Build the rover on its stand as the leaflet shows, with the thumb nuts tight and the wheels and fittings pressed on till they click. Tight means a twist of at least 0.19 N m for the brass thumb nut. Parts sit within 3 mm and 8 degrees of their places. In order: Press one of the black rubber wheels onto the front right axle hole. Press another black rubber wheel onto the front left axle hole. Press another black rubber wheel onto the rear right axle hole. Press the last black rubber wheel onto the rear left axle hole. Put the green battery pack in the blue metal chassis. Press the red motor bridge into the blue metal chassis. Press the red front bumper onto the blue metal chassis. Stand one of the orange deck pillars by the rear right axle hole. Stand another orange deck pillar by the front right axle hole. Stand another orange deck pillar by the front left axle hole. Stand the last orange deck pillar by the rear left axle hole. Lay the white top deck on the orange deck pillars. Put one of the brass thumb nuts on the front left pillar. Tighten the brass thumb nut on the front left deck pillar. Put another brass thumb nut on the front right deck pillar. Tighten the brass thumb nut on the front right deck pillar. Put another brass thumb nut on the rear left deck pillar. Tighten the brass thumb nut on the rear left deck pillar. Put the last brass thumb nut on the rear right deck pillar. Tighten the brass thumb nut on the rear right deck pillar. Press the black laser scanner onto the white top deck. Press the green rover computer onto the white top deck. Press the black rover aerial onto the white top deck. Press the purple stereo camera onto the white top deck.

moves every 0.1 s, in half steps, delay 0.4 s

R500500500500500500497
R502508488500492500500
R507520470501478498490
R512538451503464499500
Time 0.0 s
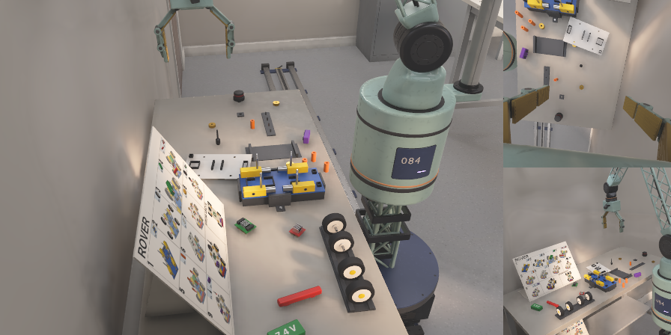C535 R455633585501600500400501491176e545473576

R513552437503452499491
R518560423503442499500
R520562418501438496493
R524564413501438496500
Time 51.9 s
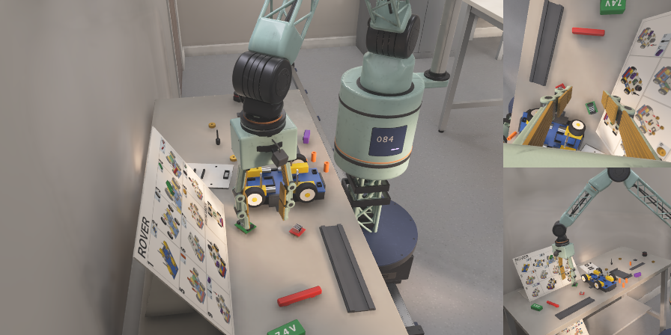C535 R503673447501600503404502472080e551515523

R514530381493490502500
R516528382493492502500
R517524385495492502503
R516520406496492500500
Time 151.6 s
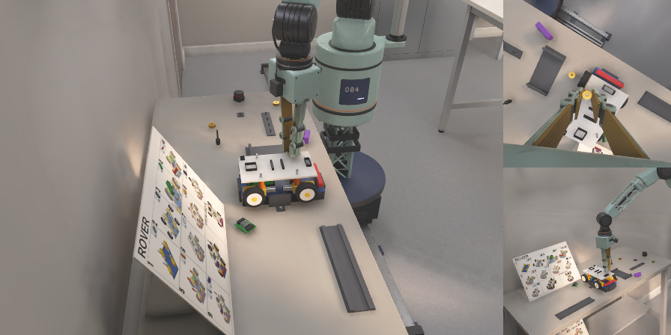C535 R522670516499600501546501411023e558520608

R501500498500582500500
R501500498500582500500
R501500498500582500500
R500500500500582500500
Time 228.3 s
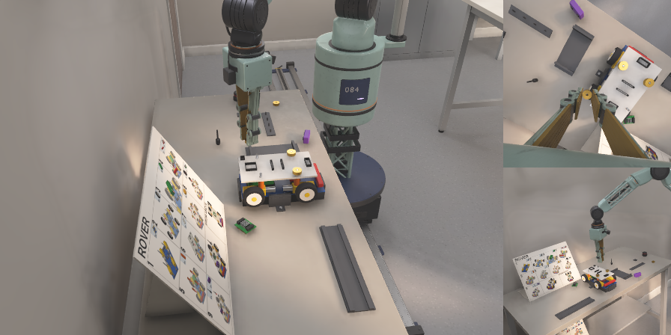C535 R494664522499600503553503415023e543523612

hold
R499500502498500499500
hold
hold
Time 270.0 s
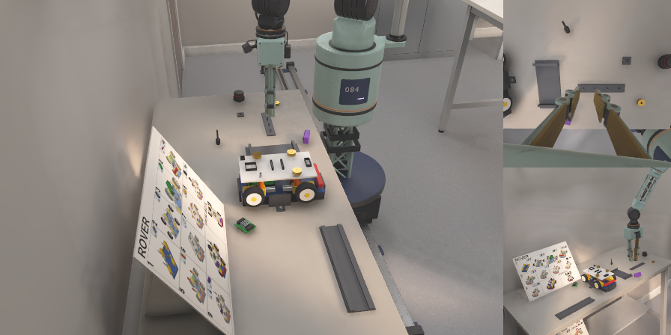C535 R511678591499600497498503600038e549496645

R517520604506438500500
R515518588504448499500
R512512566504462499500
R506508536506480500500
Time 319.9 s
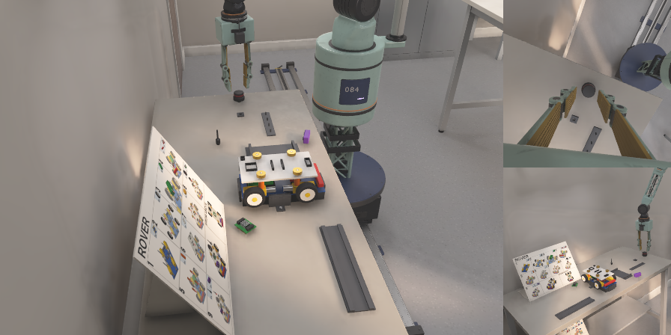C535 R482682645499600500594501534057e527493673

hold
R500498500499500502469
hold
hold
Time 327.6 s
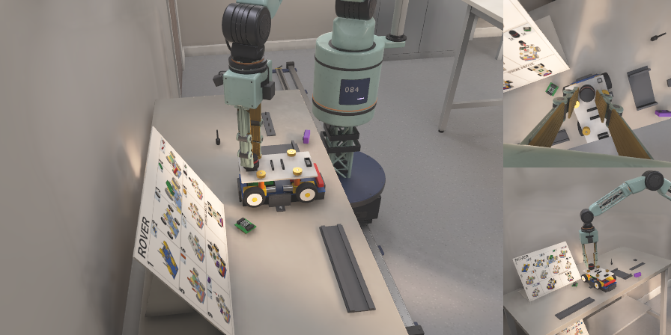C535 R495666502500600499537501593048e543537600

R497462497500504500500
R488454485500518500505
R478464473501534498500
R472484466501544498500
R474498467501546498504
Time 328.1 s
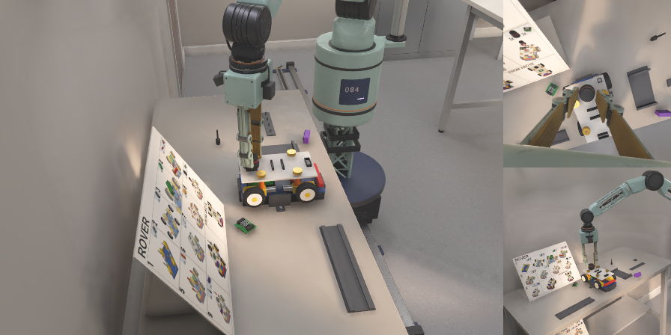C535 R495665502499600499538501593047e543536600

R477506470500540500500
R480506478500530500500
R489504490499516502500
hold
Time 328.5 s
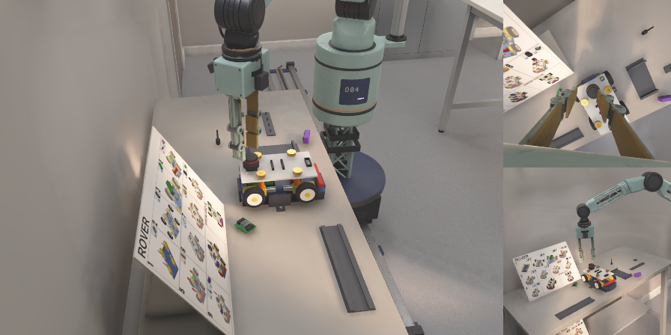C535 R491657498500600499553501585052e541539599

hold
hold
B502500500
B510500500
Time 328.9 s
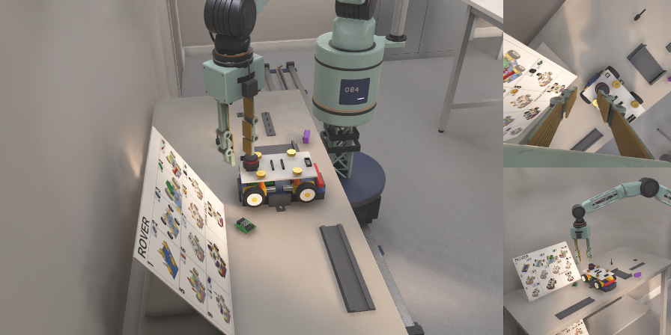C535 R487657492500600500573500568053e538547595

R501500498 B523501500
B537501500
B546500500
B547501500
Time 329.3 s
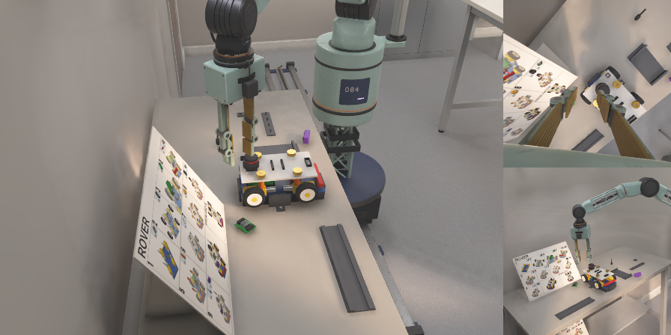C535 R487657492499600499573501568053e539546595

B540501500
B526500501
hold
hold
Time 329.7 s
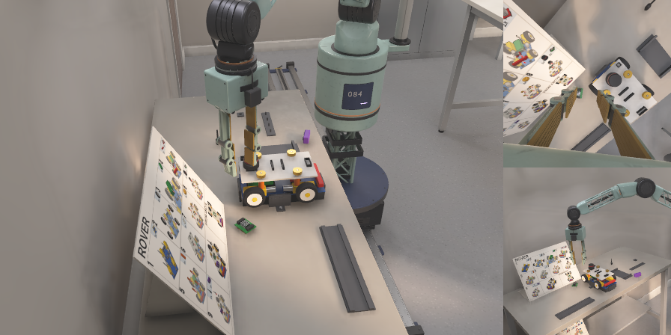C535 R488657479499600499573502568053e540546582

hold
hold
hold
hold
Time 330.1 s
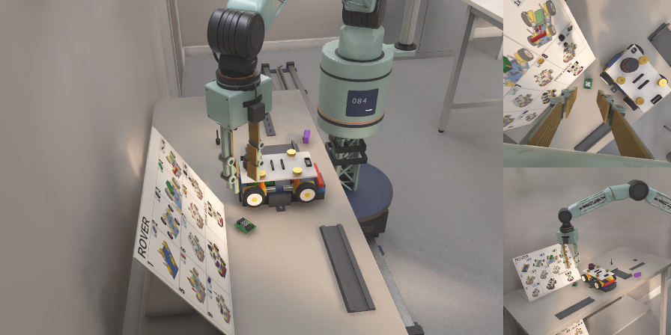C535 R490658466499600500573501568053e542547569

R500522500
R501546503
R501570503
R499574502
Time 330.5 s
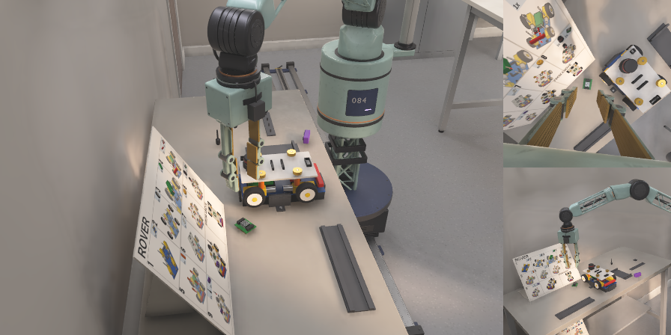C535 R490657467499600499573501568053e542546570

R498570499
R498558499
R500530500
hold
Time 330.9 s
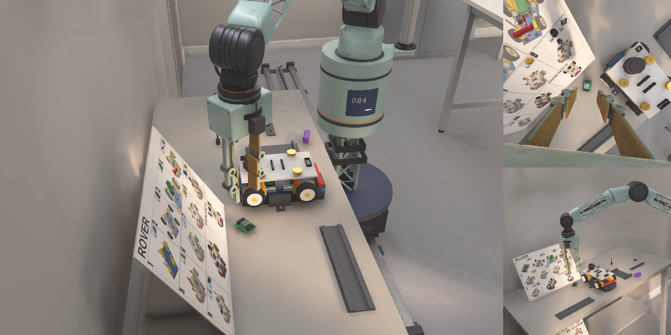C535 R490668467499600500573501568053e541549568

R500498500
hold
hold
hold
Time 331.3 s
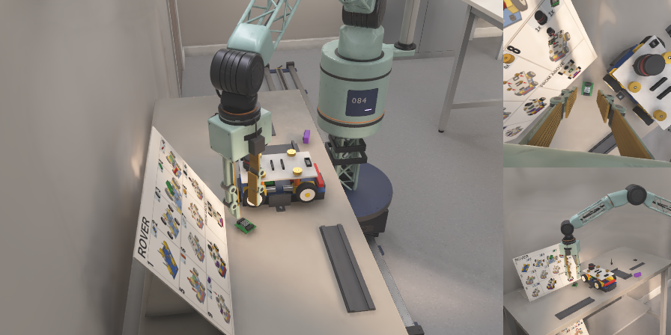C535 R490678467499600500573501568053e540554566

hold
R499500502
hold
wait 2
R502520501
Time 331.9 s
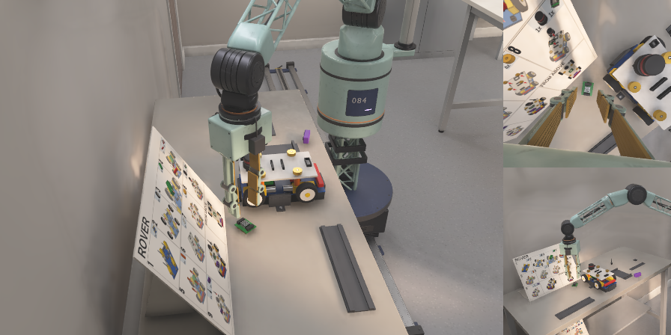C535 R490678467499600499573501568053e540553566

R504540499500502500500
R503556497
R501552498
R500550500
R500540500
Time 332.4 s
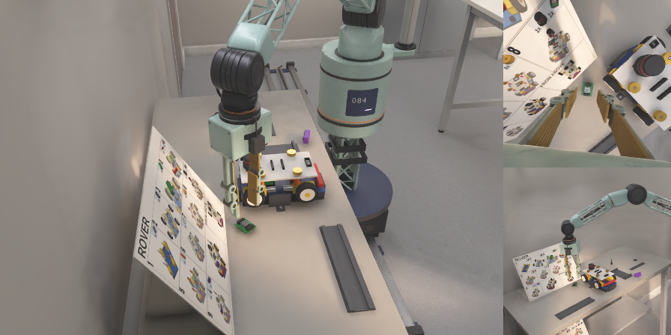C535 R490679468499600499573501568053e540553566

R500524500
hold
hold
R499500502500500500469
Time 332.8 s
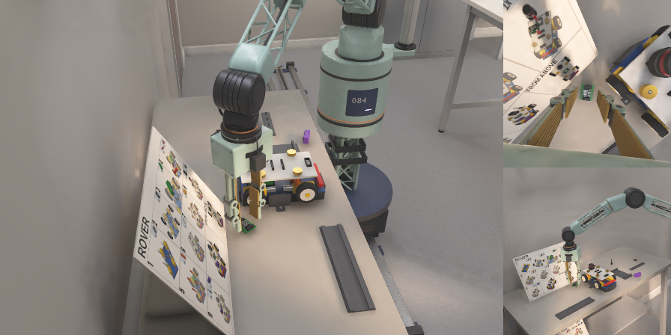C535 R490690467499600500574501568053e539559564

hold
R500500500
hold
hold
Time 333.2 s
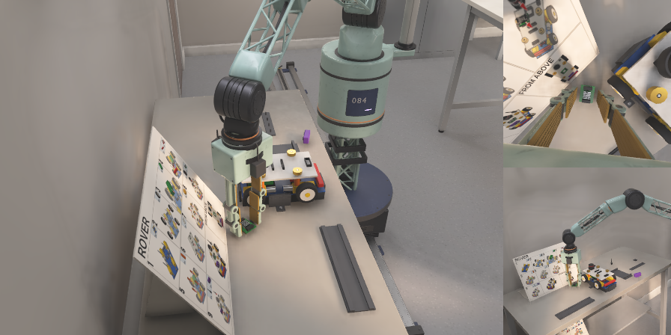C535 R490693467499600499574501568053e538560563

hold
hold
hold
R500478500
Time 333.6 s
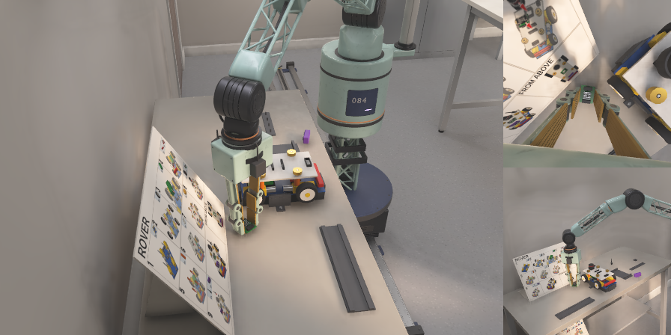C535 R490693467499600499574501568035e538560563

R500460500
R499464502
hold
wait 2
R503476503
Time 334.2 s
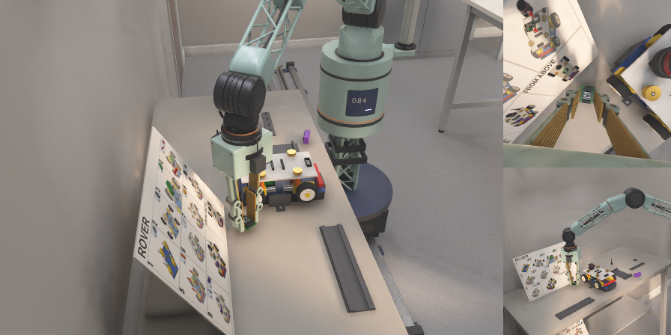C535 R490689467499600499574501568034e539558564

R506452507500504500500
R512424515500508500500
R516418525500512500500
R527416544501522498500
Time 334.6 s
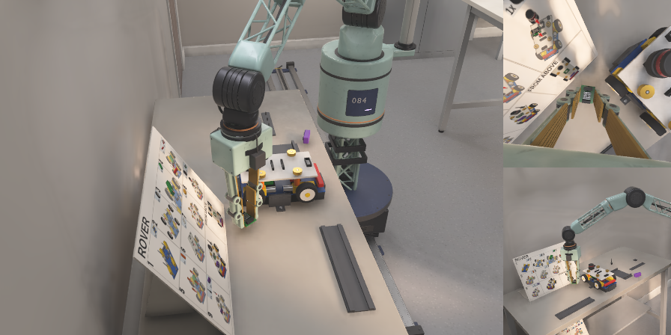C535 R490688467499600500574501568034e539557564

R535424562503532499500
R543442575503538499500
R551454587505542498500
R554466590505546498500
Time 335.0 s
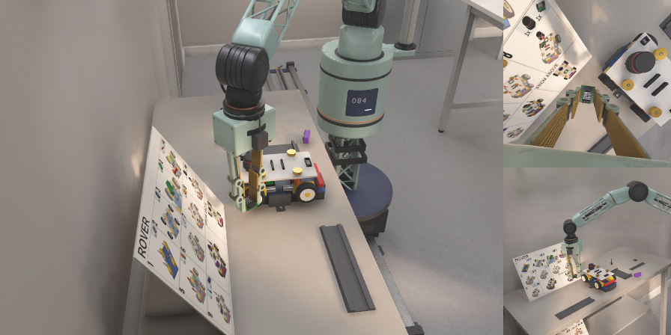C535 R493675471499600498577502564034e542546569

R552476589505546498500
R548500579505540498500
R539526563506532496500
R524544534506518496500
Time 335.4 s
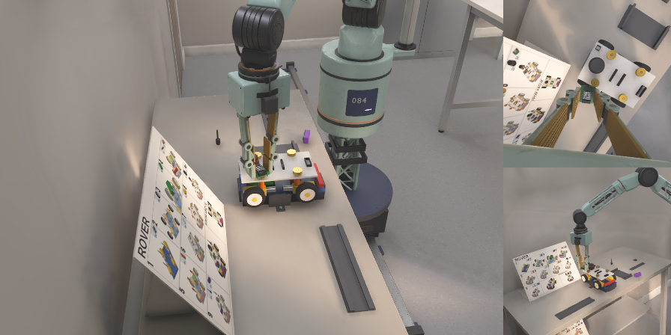C535 R501661486498600497591503541034e549526583

R509544512
R502528501
R500512500
hold
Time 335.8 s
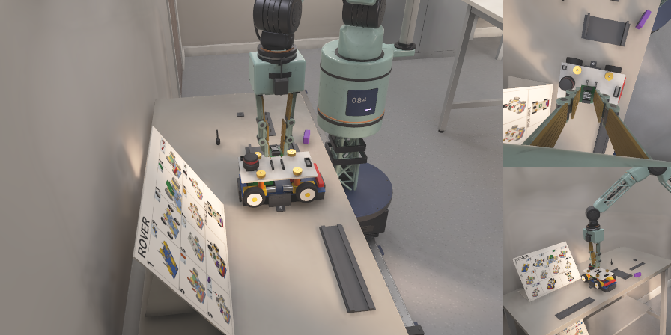C535 R511661502498600498599502512034e555513593

hold
R499506497
R499510497497500501500
R499516497
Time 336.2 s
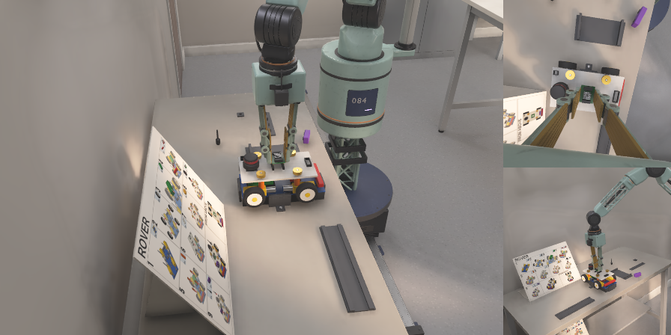C535 R512667504499600501600501509034e554515591

R500514500
R500510500
hold
hold
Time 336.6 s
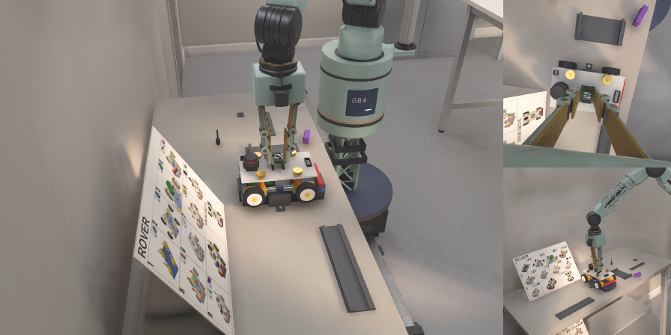C535 R512668504499600500600501509034e554516590

R500512500
R500518500
R500518500
hold
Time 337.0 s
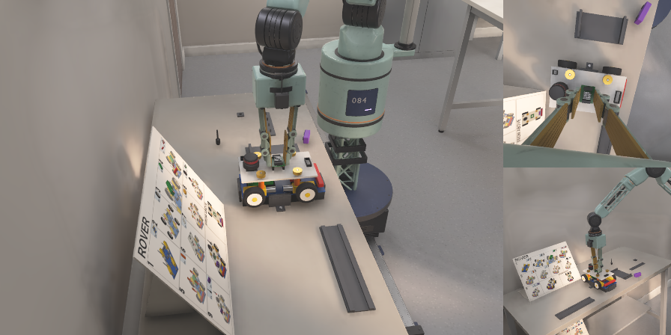C535 R512669504499600499600501509034e554516590

R500514500500500500500
hold
R500512500
R500508500
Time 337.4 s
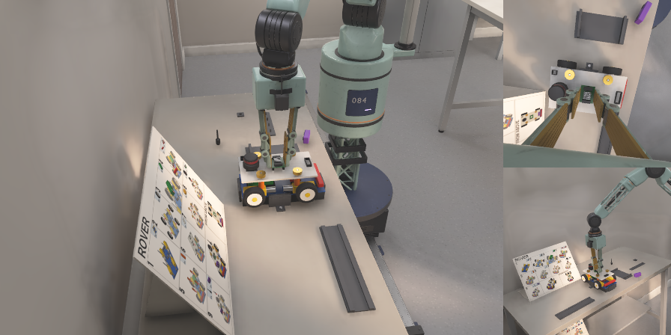C535 R512670503499600499600501509034e554516590

R500506500500500500515
R500504500500500500510
hold
hold
hold
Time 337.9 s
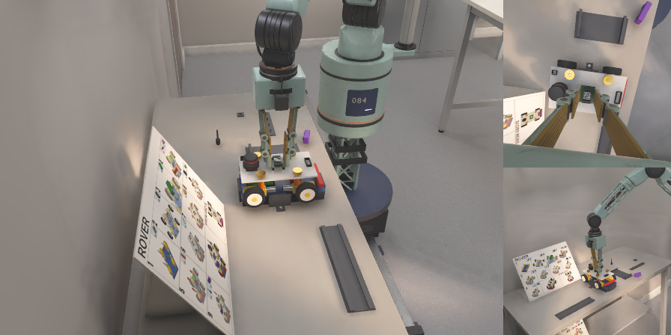C535 R512670503499600499600501509034e554516590

hold
hold
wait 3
R502474501
R501446504
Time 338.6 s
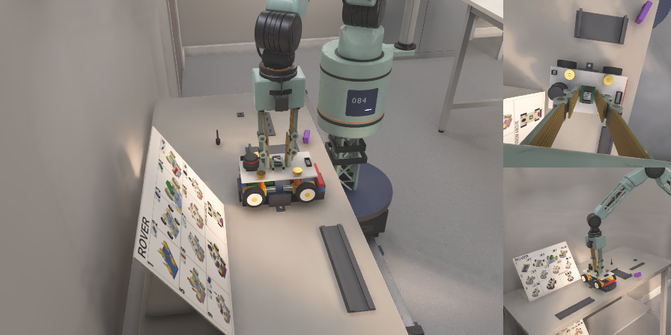C535 R512671503499600500600501509045e553517589

R486426520500494500500
R466434541500486500497
R447466568501476498500
R435502589503470499495
R429528595503468499500
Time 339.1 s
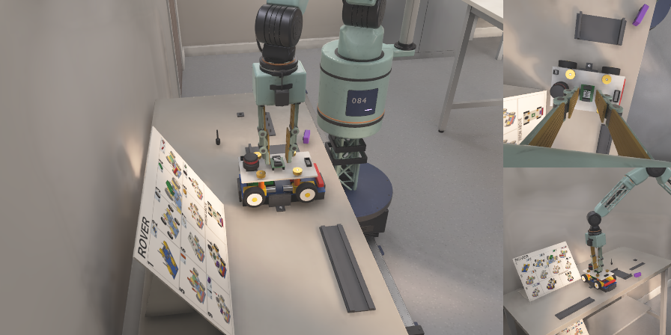C535 R512665504499600499600501509045e555514592

R431534596503468499500
R431534596502468501500
R431534594502468501496
R433532595503466503500
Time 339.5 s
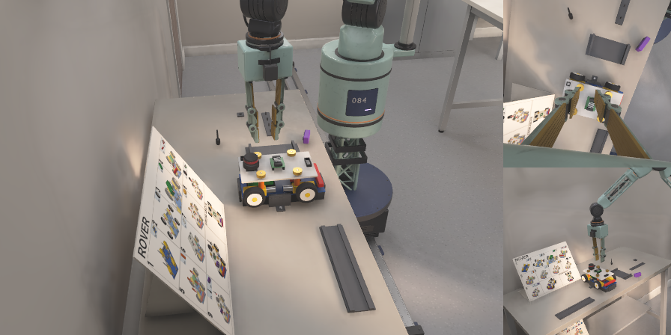C535 R502657517499600499597502525040e551507603

R433532597503466503500
R435530596504468501500
R433532597504470501497
R439546586504472501500
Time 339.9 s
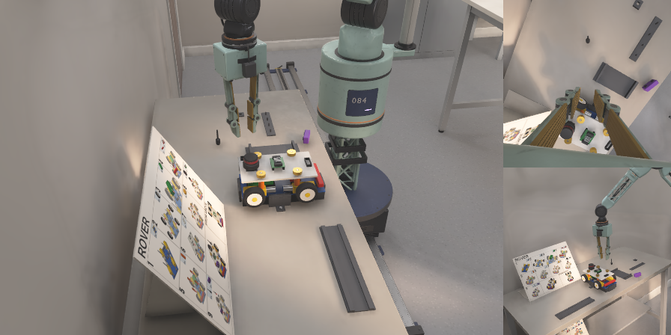C535 R488665537500600498588501548036e542505611

R449558575501476503500
R469566544501486503500
R491560518503494503500
R500538500
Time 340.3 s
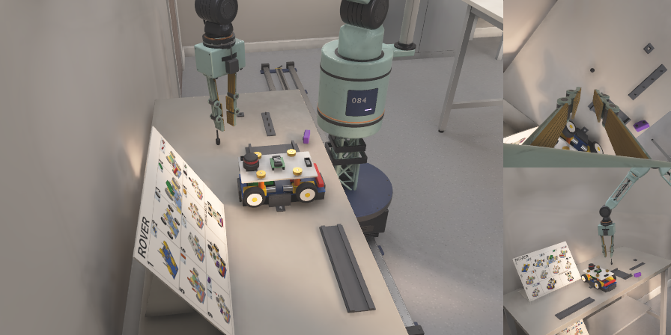C535 R473671558500600498574501568033e532505620

hold
hold
hold
hold
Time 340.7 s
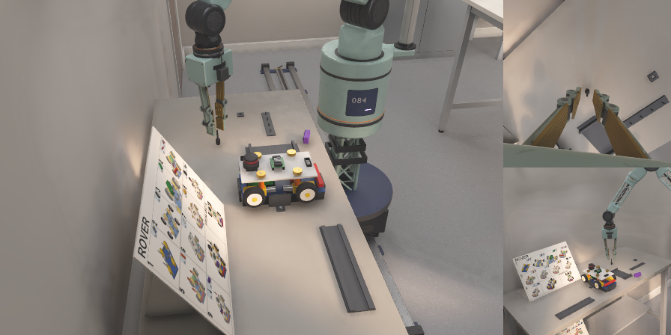C535 R466684568501600498565501576033e522510621

hold
R503514499
R505528498
R505534498
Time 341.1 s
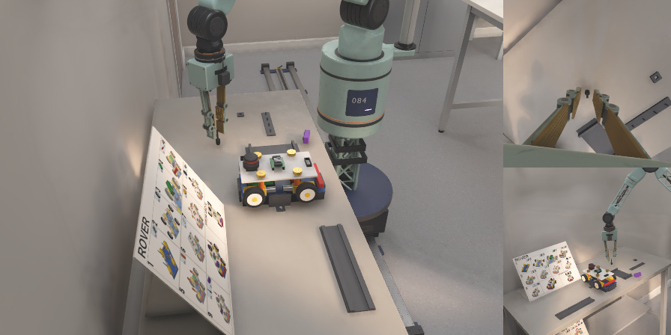C535 R466686568499600499565501576033e522511620

R504528501
R502516501
R500506500
hold
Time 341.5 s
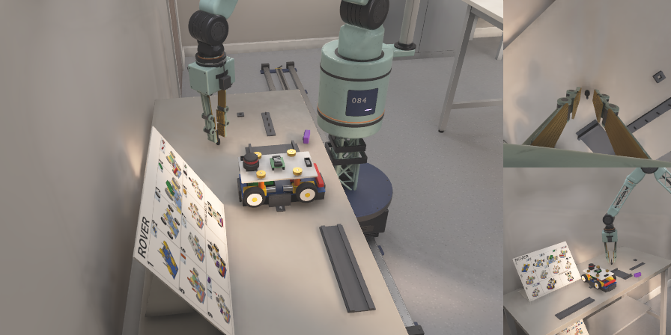C535 R467690568500600500565501576033e521513618

R500498500500500500467
hold
R500500500
hold
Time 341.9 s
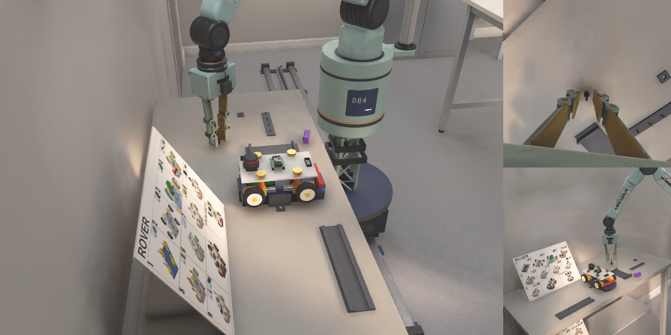C535 R467692568499600499565501576033e520515617

hold
hold
hold
hold
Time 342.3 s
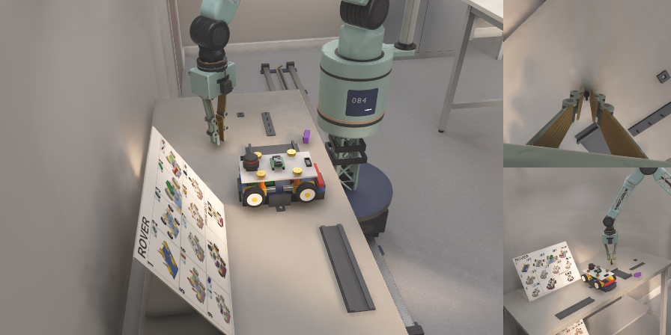C535 R467692568499600499565501576014e520514617

R498480499
R497462501
R499466502
hold
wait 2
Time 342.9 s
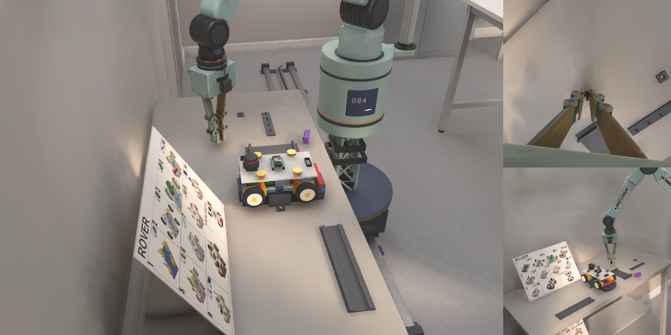C535 R467690568499600499565501576013e521514617

R509490480500508500500
R518478457500516500500
R526468435500524500500
R526464422500530500500
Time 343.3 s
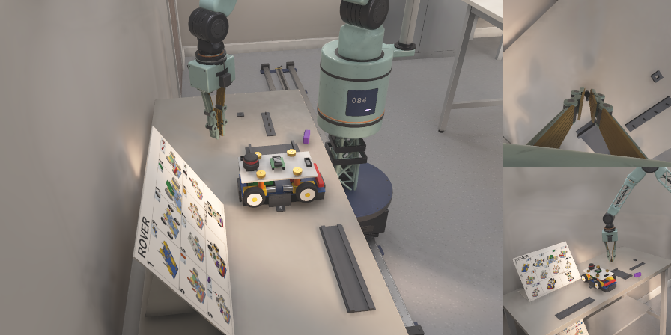C535 R467687568499600499565501576013e522512619

R532460412500534500500
R537458409498536499500
R536458407498536499500
R534456406498536499500
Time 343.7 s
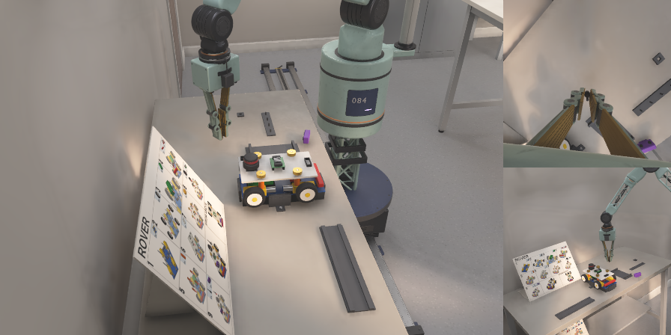C535 R471682558499600500575501566013e526511616

R534458406498536499500
R536458409496534499500
R532458414496534499500
R529462421496530499500
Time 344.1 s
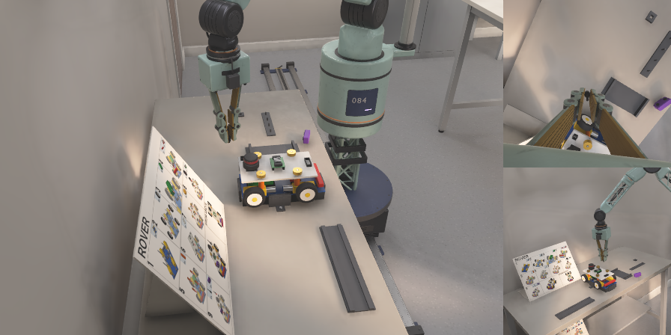C535 R478674541498600501588501547013e534511609

R523478438496522499500
R516496457498516499500
R508504479498508499500
R502502494
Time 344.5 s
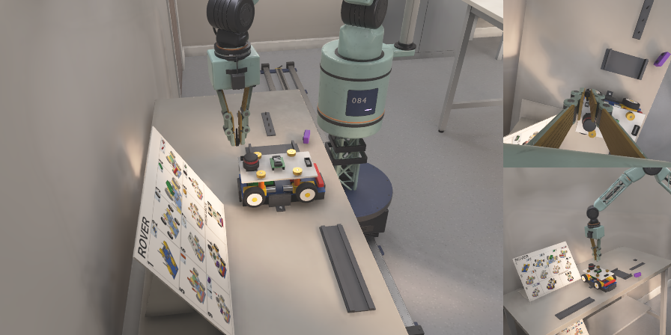C535 R486663520499600501598501519013e540513601

hold
hold
R498508499
R496516499498502499500
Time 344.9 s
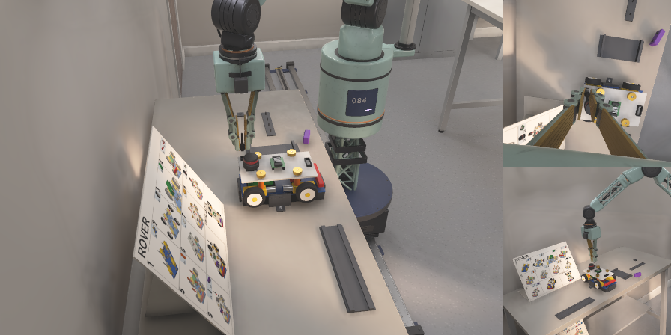C535 R489662512499600501600501510013e542516596

R498522499
R500516500
R502508501
hold
